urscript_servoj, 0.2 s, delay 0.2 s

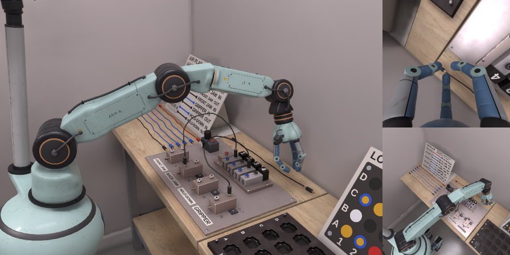R joints 23 53 45 -20 67 -102, 597 -362 97, -3 -39 -92, 7 92 -39, 22, tips 0 -19 147, 16 9 147, -16 9 147. Torso joints 255. Camera -279 -1015 755, 53 73 -44, 81 -59 -2
servoj([0.4080, 0.9204, 0.7919, -0.3420, 1.1753, -1.7775])
rq_move(216)
set_thumb([0.000, -0.019, 0.147])
set_index([0.016, 0.009, 0.147])
set_middle([-0.016, 0.009, 0.147])
set_torso([0.255])

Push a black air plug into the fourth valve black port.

servoj([0.3275, 1.0281, 0.7457, -0.6671, 1.1031, -1.5852])
